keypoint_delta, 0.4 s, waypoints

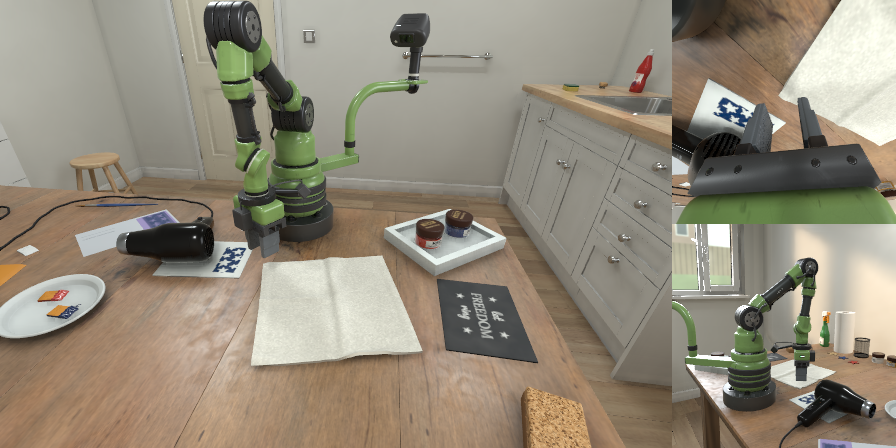R -147 369 578, 0 100 0, 74 0 -67, 34. Camera 424, 0 48 88, 100 0 0

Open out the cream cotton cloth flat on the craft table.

R577460453491499476508499524
